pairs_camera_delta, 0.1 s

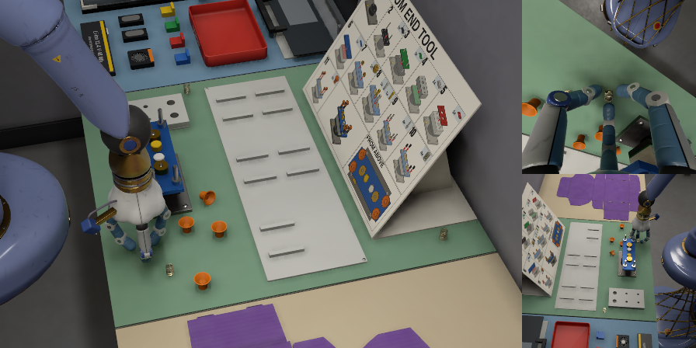R -196 119 1435, 0 72 69, -28 -66 70, 24, tips 0 -20 147, 18 10 146, -18 10 146. Base. Camera 1092, 0 -73 -69

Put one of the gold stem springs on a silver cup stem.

position x=+0 y=+0 z=+0 rotation rx=-0.1 ry=+0.1 rz=-0.1 grip=-3 thumb thumb_x=+0 thumb_y=+3 thumb_z=+0 index index_x=-2 index_y=-1 index_z=+0 middle middle_x=+2 middle_y=-1 middle_z=+0 | base forward=+0 left=+0 turn_left=+0.0
